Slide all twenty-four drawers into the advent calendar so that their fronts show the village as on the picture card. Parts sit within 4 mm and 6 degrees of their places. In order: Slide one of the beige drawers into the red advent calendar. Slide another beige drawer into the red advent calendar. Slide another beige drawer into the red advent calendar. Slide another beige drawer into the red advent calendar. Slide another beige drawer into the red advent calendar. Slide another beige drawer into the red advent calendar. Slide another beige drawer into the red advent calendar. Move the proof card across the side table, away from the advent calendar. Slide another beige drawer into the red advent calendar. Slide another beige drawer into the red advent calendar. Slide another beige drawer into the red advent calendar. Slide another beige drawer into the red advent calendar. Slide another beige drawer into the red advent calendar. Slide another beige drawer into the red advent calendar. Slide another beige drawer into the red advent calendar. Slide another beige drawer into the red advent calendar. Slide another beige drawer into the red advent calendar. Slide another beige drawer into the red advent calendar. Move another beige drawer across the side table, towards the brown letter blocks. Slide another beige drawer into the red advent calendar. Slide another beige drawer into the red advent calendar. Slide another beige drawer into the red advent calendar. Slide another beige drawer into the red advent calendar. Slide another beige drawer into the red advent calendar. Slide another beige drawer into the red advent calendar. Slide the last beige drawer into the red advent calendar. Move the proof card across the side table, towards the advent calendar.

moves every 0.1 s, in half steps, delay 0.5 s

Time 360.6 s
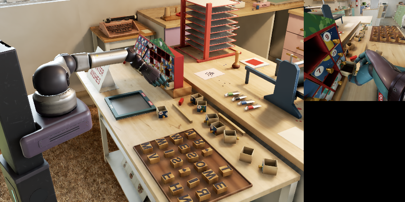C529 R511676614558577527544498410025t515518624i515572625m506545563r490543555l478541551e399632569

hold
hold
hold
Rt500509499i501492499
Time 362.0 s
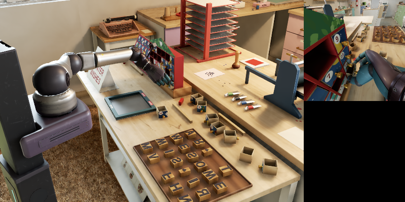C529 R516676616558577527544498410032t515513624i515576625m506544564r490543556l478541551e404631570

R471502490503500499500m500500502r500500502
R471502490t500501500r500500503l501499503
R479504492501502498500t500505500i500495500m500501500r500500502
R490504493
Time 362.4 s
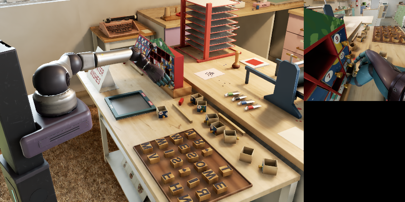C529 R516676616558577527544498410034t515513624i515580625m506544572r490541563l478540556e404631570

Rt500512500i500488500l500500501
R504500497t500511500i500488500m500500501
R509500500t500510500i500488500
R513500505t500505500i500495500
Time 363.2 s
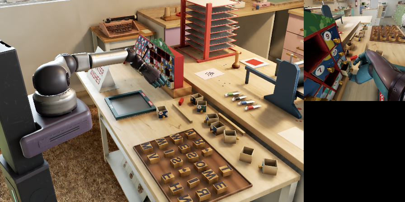C529 R511676615559576527543498410014t515526624i515566625m506544574r490541566l479539560e399632569

R518500505t501504499i501496499l500500499
R514502503t501508498i501494498m500500497r500500497l500500497
Rt501506499i501496499
Rm500500497
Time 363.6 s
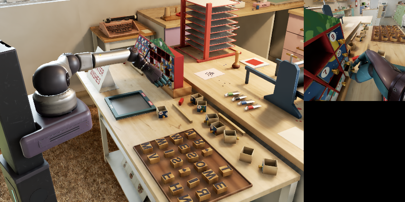C529 R514676616559576527543498410010t515528625i515563625m506544575r490541566l479539560e403631570

Rm500500497r500500497l501501498
Rm500500497l501501498
Rt500501500m500500497
Rr499501499l500500499
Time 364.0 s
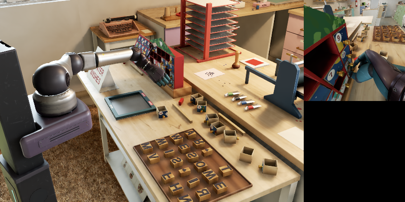C529 R517676617559576527543498410002t516534623i516557624m506544572r490541564l479539557e406631570

R496500495t500500501i500502500m500499500
R487496491t500498501i499503501m500500502r500500502l500500502
R477492479t500494501i499508502m500499504r500499505l500499504e461494498
R470486467502502501500t500493500i499508501m500499504
R475486452500506500500t499491500i499510500m500499504r500499503
R490488436500510500500t500493500m500500502l500500501
R510492422499512502500t500493500i500507500m500501502r500500501l500500501
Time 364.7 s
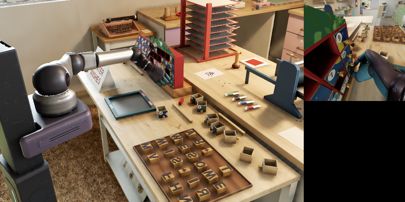C529 R517676617559576527543498410002t515534624i516558624m507544568r490541560l479540555e405631570

R530494410499514502500e493488501
R542494400501516503500t500495500i500505500
R550496393499516502500t500496500
R556498389499516502500t500496500i500504500
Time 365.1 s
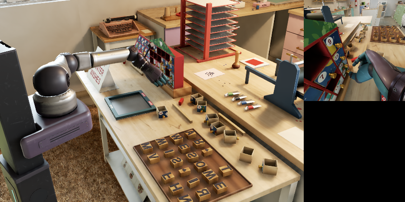C529 R512674612560576526542498409014t515526624i515568625m507543573r490540565l479539559e397631569

R559502389499516502500t500497500e530488506
R563500389501516503500t500497500i500503500
R567498390501516503500
R571496392499516502500t500497500i500503500e556484508
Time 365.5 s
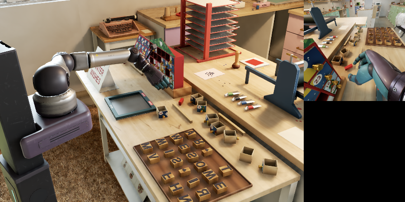C529 R517673596561577521534499406024t515520624i515574625m507544574r490540566l479539560e397630569

R571498392499514502500
R571498392499514502500t500497500
R569498396502514501500i500501500e571486502
R570498397502516501500i500502500
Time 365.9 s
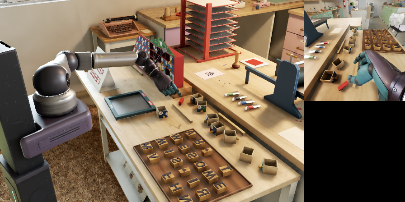C529 R527673578561578515526499403030t515516624i515578625m507544574r490540566l479539560e403628570

R571500395500516500500
R571502395499516502500t501499500
R570502394499514502500
R570500394501514503500t500499500i500501500e589486485
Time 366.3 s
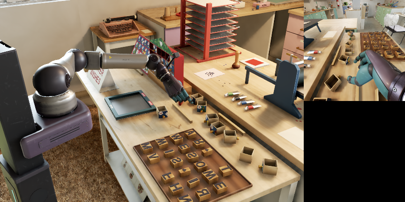C529 R539672560561578510517499402033t515513624i515580625m507544574r490540566l479539560e415627571

R568500393502514501500t500499500
R566502392502516501500
R563502393502516501500t500499500
R564502396499514502500
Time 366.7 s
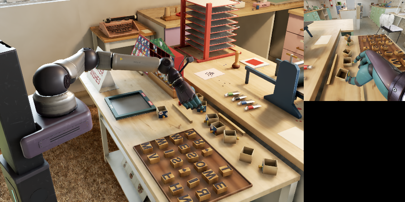C529 R551672542561579504508499400035t515512624i515582625m507544574r490540566l479539560e429626570

R565500394499514502500e592490457
R568500393499514502500t500499500i500501500
R569502391502514501500
R567504395502514501500
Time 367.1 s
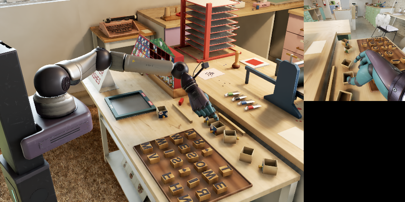C529 R562672524561580500499500400037t515511624i515582625m507544574r490540566l479539560e444625565

R563502398502514501500e587494434
R561502403502514501500
R557504410502512501500
R555506418500512500500
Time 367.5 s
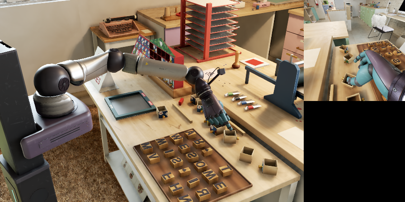C529 R573672506559580494491499400038t515511624i515583625m507544574r490540566l479539560e460625557

R551506427500510500500
R545512433500510500500
R540516439500508500500
R533522449500506500500
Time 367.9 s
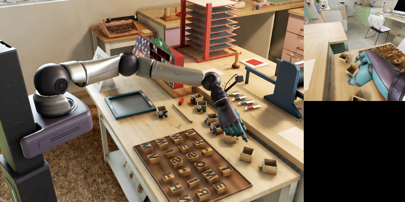C529 R584673489558581490483500402038t515510624i515583625m507544574r490540566l479539560e474625545

R524530463500504500500
R514534478
R505532489
R500524496
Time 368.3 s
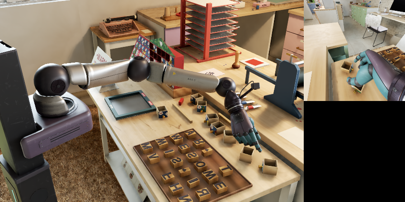C529 R593674476557581486476500403038t515510624i515583625m507544574r490540566l479539560e484626533

hold
R497506501
hold
hold
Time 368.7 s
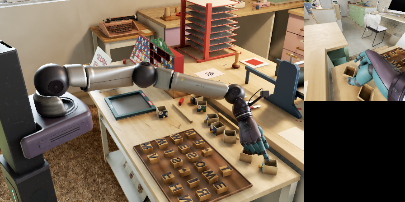C529 R597679470556582485474500403038t515510624i515583625m507544574r490540566l479539560e488628525

hold
hold
R499500502
hold
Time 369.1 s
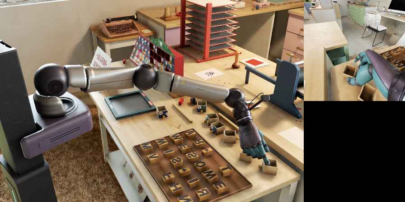C529 R597681470556582485474500403038t515510624i515583625m507544574r490540566l479539560e488629525

hold
R497500501
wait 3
R496514498502502501500
R495526497e502508492
R496538495
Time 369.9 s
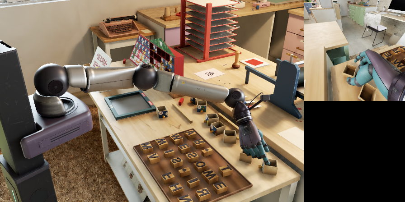C529 R597681470556582485474500403038t515510624i515583625m507544574r490540566l479539560e487629525

R497538496
R499534497
R499526497
R498516499
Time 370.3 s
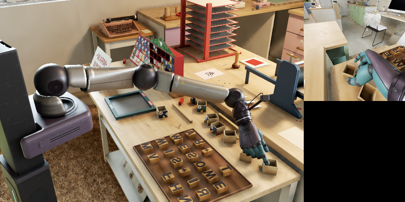C529 R596683470556582485474501404038t515510624i515583625m507544574r490540566l479539560e488630525

hold
hold
hold
Rt500505500i500494500
